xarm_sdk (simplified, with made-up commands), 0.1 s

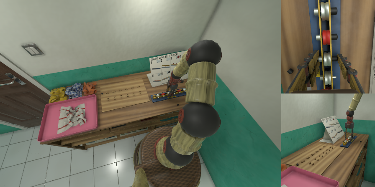R 503 -228 48, 0 0 -100, 100 0 0, 48. Base. Camera 43 172 934, 50 -13 -85, -25 -97 0
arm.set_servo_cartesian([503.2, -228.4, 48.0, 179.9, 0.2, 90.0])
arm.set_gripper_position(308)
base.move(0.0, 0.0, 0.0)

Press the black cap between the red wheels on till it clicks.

arm.set_servo_cartesian([504.2, -228.4, 47.4, 179.8, 0.3, 90.0])
arm.set_gripper_position(248)
base.move(0.0, -0.1, 0.0)
